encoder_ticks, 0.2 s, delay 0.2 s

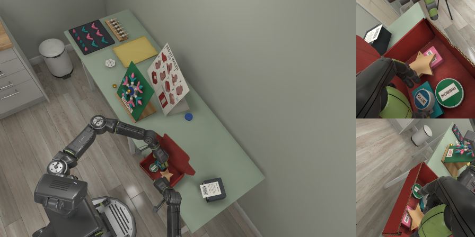R joints 97 48 -98 106 114 -52 -50, 451 -100 968, 18 2 -98, -12 99 0, 67, tips 15 -9 124, 15 102 125, 6 43 74, -10 40 66, -21 39 59. L joints 84 30 -89 79 106 -55 -39, 540 48 911, 3 1 -100, -16 99 0, 50, tips 15 -14 125, 23 -79 125, 6 -79 125, -10 -40 66, -21 -39 60. Torso joints 396. Base. Camera 224 -346 2444, 34 34 -88, 82 -57 10
3156,2597,936,3256,3342,1451,1478,67,15,-9,124,15,102,125,6,43,74,-10,40,66,-21,39,59,3007,2390,1031,2951,3254,1420,1602,50,15,-14,125,23,-79,125,6,-79,125,-10,-40,66,-21,-39,60,396,0,0,2048

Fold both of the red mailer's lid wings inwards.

3170,2599,905,3348,3260,1527,1537,72,15,-12,123,15,105,124,6,44,74,-10,40,66,-21,39,59,3086,2483,1013,3089,3235,1430,1664,63,15,-8,125,23,-85,125,6,-86,125,-10,-40,66,-21,-39,59,395,0,0,2048
